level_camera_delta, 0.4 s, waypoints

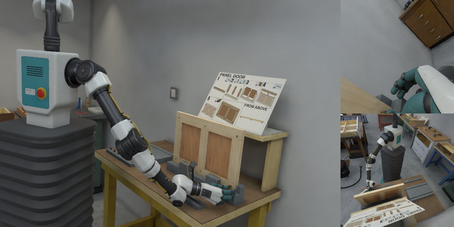R 301 543 1165, 81 13 57, 56 7 -82, 26, tips 15 26 124, 24 67 125, 6 67 125, -10 40 66, -22 39 59. Base. Camera 607, 1 19 98, 100 -8 0

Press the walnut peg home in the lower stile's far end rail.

R505500502500500500499t500500500i500500500m500501500r500500499l500500499 B500500500
